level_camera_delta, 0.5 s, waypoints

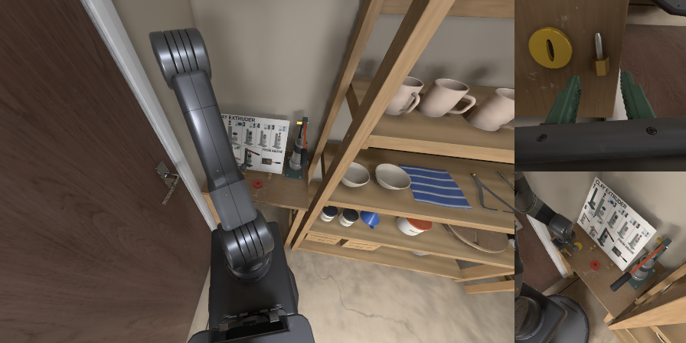R -166 714 507, -14 99 1, -5 0 -100, 42. Camera 794, 0 78 63, 100 0 0

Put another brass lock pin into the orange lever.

R485564499500500500500
